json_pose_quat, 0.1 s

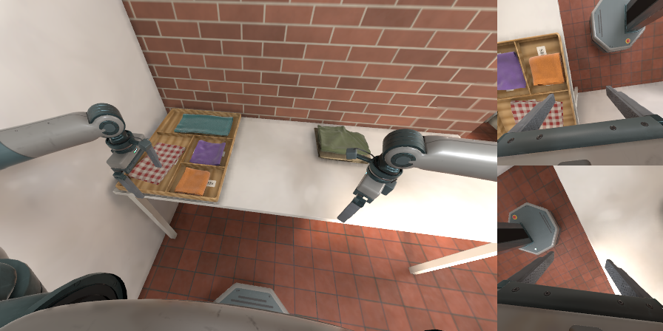R 462 -290 1038, 0 0 -100, 82 -58 0, 128. L 463 428 1040, 0 0 -100, -100 0 0, 128. Base. Head 8 50. Camera 131 11 1581, 63 9 -77, 14 -99 0
{"right": {"position": [0.462, -0.290, 1.038], "rotation": [0.001, 0.888, 0.460, 0.002], "gripper": 0.128}, "left": {"position": [0.463, 0.428, 1.040], "rotation": [0.001, 0.708, -0.706, 0.000], "gripper": 0.128}, "base": [0.000, 0.000, 0.000], "head": [0.138, 0.872]}

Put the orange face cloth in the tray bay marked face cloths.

{"done": true}
